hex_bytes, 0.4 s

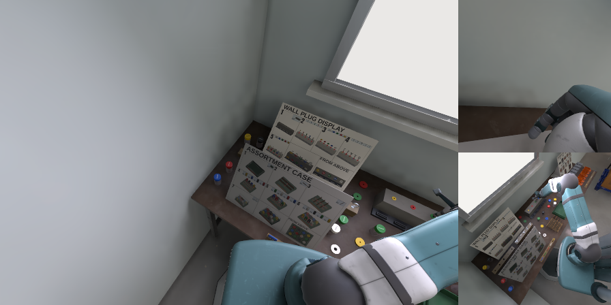R 827 783 264, 5 99 14, 98 -8 20, 18, tips 15 24 124, 15 70 125, 7 44 73. Base. Camera 910, 0 82 58, 100 0 0

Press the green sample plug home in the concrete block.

8258AF8617246E162CD228008008008008008008017F180C800800800
